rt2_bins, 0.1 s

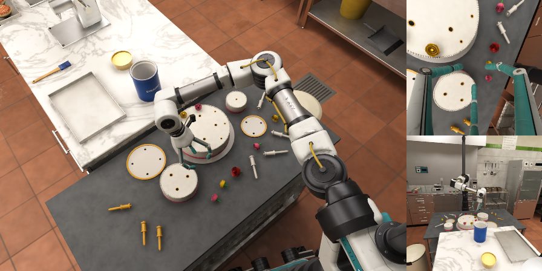R 292 -530 139, -29 15 -94, -18 96 21, 63, tips 0 -38 199, 33 19 199, -33 19 199. Base. Camera 398 22 1258, -12 -50 -86, -96 28 -3

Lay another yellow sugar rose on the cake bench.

0 131 113 128 124 117 137 163 128 128 128 128 128 128 128 128 128 128 128 128
